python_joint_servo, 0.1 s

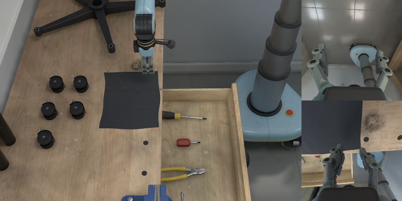R joints -12 80 90 81 -81 89, 334 -611 230, -6 0 -100, -100 -1 6, 39. L joints 53 0 63 0 -115 0, 615 241 289, 0 0 -100, 0 -100 0, 104. Torso joints 516. Camera 1361 -504 1362, -60 -7 -80, -3 100 -6
right.servo_j([-0.210, 1.405, 1.565, 1.407, -1.407, 1.559])
right.gripper.move(0.039)
left.servo_j([0.931, -0.001, 1.097, -0.001, -2.011, 0.000])
left.gripper.move(0.104)
torso.move(0.516)

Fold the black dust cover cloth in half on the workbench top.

right.servo_j([-0.266, 1.385, 1.578, 1.390, -1.363, 1.565])
right.gripper.move(0.035)
